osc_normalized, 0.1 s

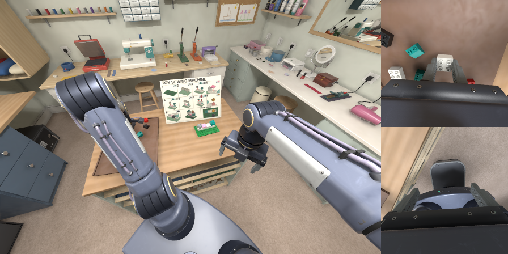R 307 29 262, 0 0 -100, 0 -100 0, 110. L 212 580 76, 0 0 -100, -81 -58 0, 30. Base. Camera 36 47 691, 54 37 -75, 57 -82 0

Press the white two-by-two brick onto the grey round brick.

[0.000, 0.000, 0.000, 0.000, 0.000, 0.000, -1.00, 0.025, -0.019, 0.003, 0.000, 0.000, 0.000, 1.00, 0.000, 0.000, 0.000]
